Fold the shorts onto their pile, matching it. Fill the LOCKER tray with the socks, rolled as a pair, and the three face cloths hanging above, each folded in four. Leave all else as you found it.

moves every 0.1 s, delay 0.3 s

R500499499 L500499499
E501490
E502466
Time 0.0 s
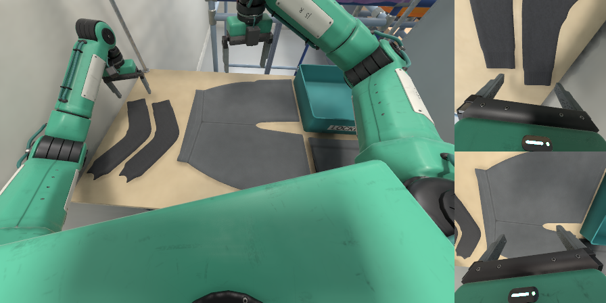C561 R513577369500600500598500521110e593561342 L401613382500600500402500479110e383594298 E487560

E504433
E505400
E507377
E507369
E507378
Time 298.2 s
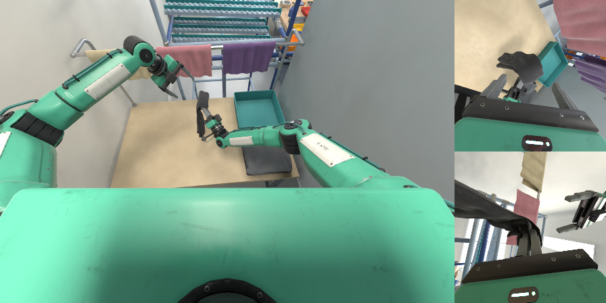C563 R466646393447457573474427437004e558611318 L450620393538587531567450555100e369584305 E500562

L515508505503510513500
L514508504503510513500
L514508504503509512500
L514509505503509512500
L514508505503510513500
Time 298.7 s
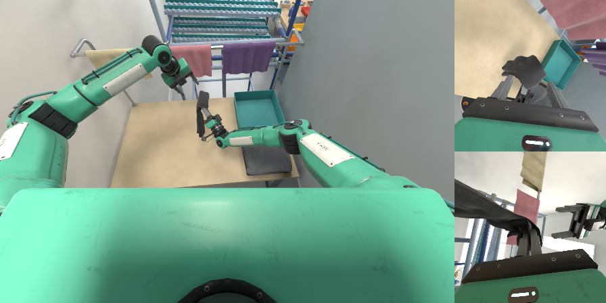C563 R466646393447457573474427437004e558611318 L457624395524592530585465539074e378583313 E500562

L514508505503510513500
L514507505503510512500
L514507505503510512500
L514507505503509513500
L513508505502509512500
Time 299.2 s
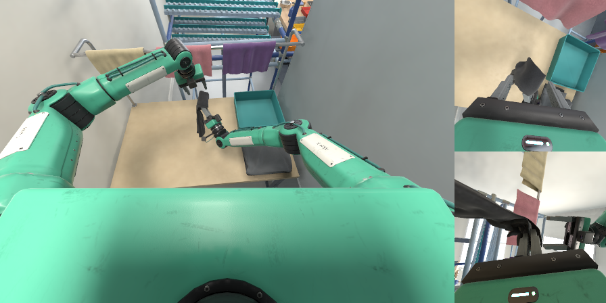C563 R466646393447457573474427437004e558611318 L464630399508594533597484521074e388581320 E500562

L508512506501506507500
L502518506
L499520506501500500500
L498520507
L499520507
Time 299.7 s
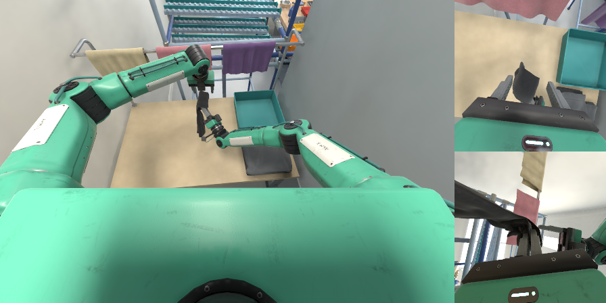C563 R466646393447456573474427437004e558611318 L470635403495593536600504505074e399580326 E500562

L500519506
L500511503
hold
hold
hold
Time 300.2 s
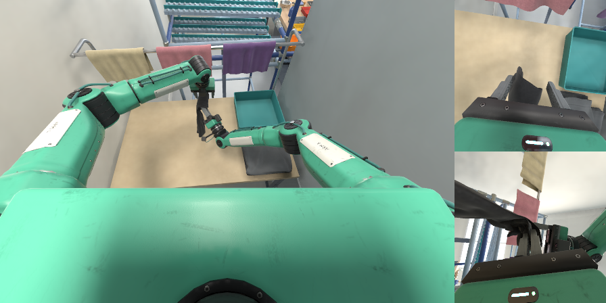C563 R466646393447457573474427437004e558611318 L469647407495593536600504505074e402585325 E500562

hold
hold
hold
hold
hold
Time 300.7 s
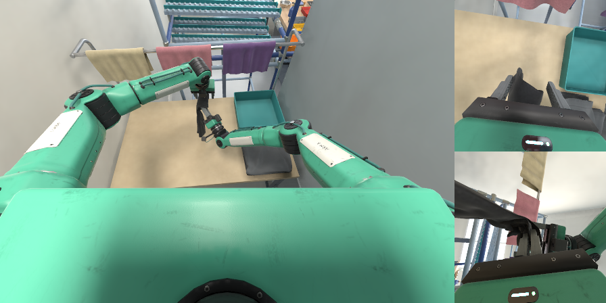C563 R466646393447456573474427437004e558611318 L469648407495593537600504505074e402585325 E500562

L498498497500500500494
L496498496
L497499497500500500494
hold
L501499499500500500494
hold
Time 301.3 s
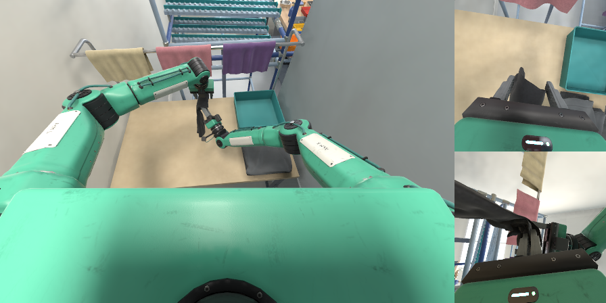C563 R466646393447457573474427437004e558611318 L468647406495593537600504505062e401585325 E500562

L501498499500500500494
hold
L500499498500500500494
hold
L501499499500500501494
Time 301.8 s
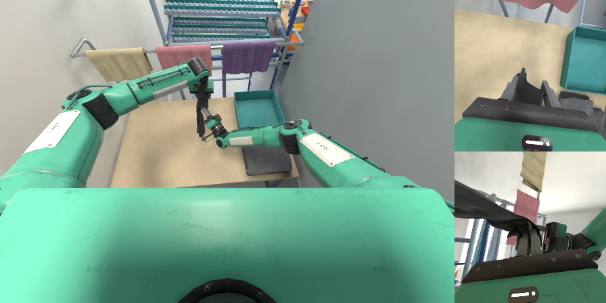C563 R466646393447457573474427437004e558611318 L468647407495593536600503505050e401585325 E500562

hold
L501499499500500500494
hold
L500499498500500500494
hold
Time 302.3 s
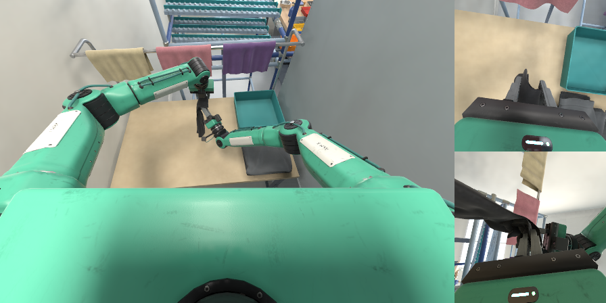C563 R466646393447457573474427437004e558611318 L468647407494593536600504505032e401585325 E500562

L501498498500500500494
hold
L501499499501500500494
hold
L500499499500500500495
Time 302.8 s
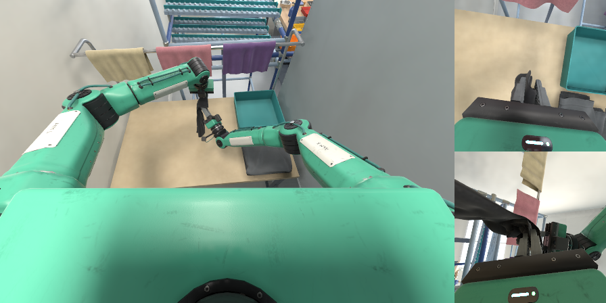C563 R466646393447457573474427437004e558611318 L468647406495593536600504505020e401585325 E500562

hold
L501498498500500500497
hold
L501499499500500500497
hold
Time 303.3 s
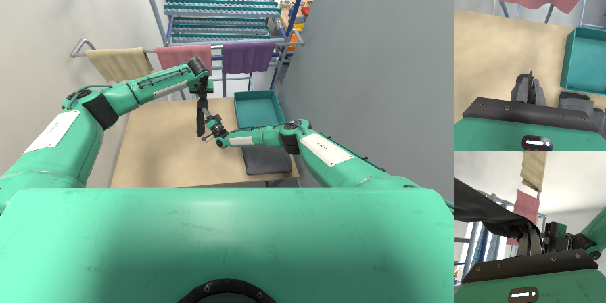C563 R466646393447457573474427437004e558611318 L468647407495593537600504505009e401585325 E500562

hold
hold
hold
hold
hold
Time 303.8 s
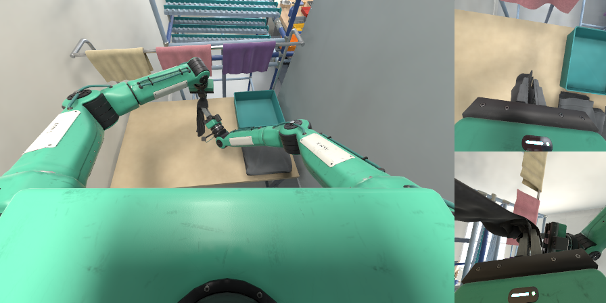C563 R466646393447457573474427437004e558611318 L468647407495593536600504505009e401585325 E500562

hold
hold
hold
hold
R501498498500500500514
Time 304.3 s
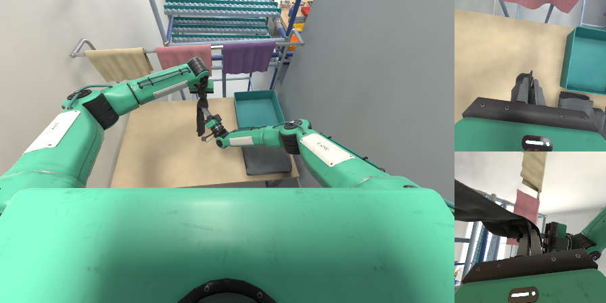C563 R466646393447457573474427437004e558611318 L468647407495593536600504505009e401585325 E500562

R501498498500500500511
R501499499
hold
hold
hold
